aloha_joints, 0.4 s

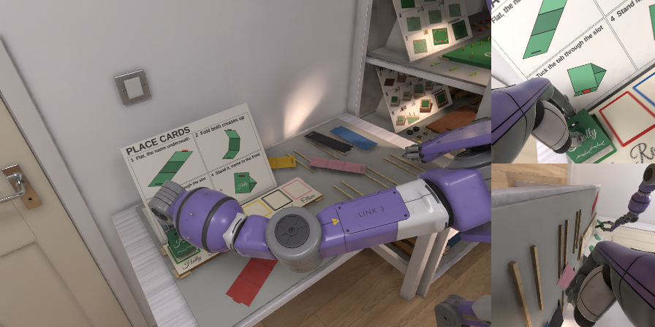R joints 24 80 -36 132 3 -7 -19, 421 -189 871, 87 6 -50, -10 99 -4, 0, tips 22 44 81, 17 47 124, 6 44 74, -10 40 66. L joints 80 61 -39 46 83 -59 -30, 564 576 878, -4 0 -100, -100 4 4, 13, tips 15 -33 124, 21 -60 125, 4 -60 124, -12 -58 122. Torso joints 411. Base. Camera -77 703 1531, 71 -40 -58, -54 -84 -9
[1.400, 1.068, -0.677, 0.799, 1.443, -1.035, -0.524, 0.13, 0.015, -0.033, 0.124, 0.021, -0.060, 0.125, 0.004, -0.060, 0.124, -0.012, -0.058, 0.122, 0.425, 1.401, -0.632, 2.310, 0.046, -0.125, -0.332, 0.00, 0.022, 0.044, 0.081, 0.017, 0.047, 0.124, 0.006, 0.044, 0.074, -0.010, 0.040, 0.066, 0.411, 0.000, 0.000, 0.000]

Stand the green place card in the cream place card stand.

[1.329, 1.099, -0.655, 0.857, 1.472, -0.975, -0.506, 0.00, 0.016, -0.039, 0.123, 0.021, -0.057, 0.124, 0.004, -0.060, 0.124, -0.013, -0.057, 0.122, 0.425, 1.402, -0.632, 2.311, 0.046, -0.126, -0.332, 0.00, 0.022, 0.044, 0.081, 0.017, 0.047, 0.125, 0.006, 0.044, 0.075, -0.010, 0.040, 0.066, 0.411, 0.000, 0.000, 0.000]
